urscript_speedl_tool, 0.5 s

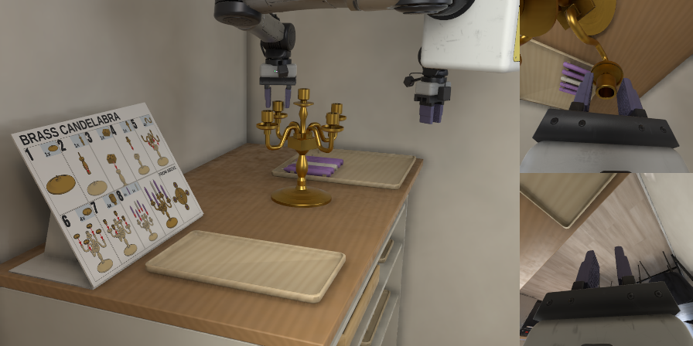R 482 272 1602, 0 100 0, 79 0 61, 28. L 50 221 1541, 0 100 0, -99 0 11, 40. Base. Camera 1321, 0 26 97, 100 -1 0

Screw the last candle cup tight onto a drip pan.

speedl(in_tool([0.000, 0.000, 0.000, 0.00, 0.00, 0.00]), a=5) # right
rq_move(179) # right
speedl(in_tool([0.000, 0.000, 0.000, 0.00, 0.00, -0.65]), a=5) # left
rq_move(155) # left
set_base([0.000, 0.000, 0.000])
